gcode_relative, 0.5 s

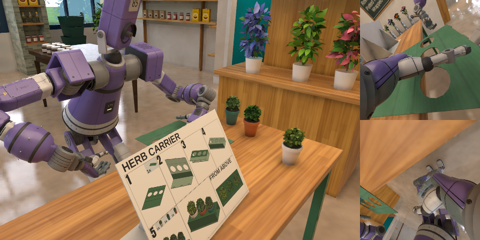R 246 -174 1, -29 96 0, 0 0 -100, 35, tips 15 22 124, 21 72 125, 4 72 125, -12 72 122. L 357 238 -11, 3 -12 -99, -23 97 -12, 96, tips 120 -12 54, 24 -132 109, 4 -142 112, -15 -132 109. Base. Camera 1099 -691 588, -61 69 -40, 75 66 1

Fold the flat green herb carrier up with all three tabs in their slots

T1 G91 G1 X0.0 Y0.0 Z0.0 A0.0 B0.0 C0.0 S35.3
T2 G91 G1 X11.7 Y-87.3 Z0.1
T2 M100 (index) -0.7 4.7 4.2
T2 M100 (middle) 0.4 10.0 6.2
T2 M100 (ring) -0.4 0.8 0.4
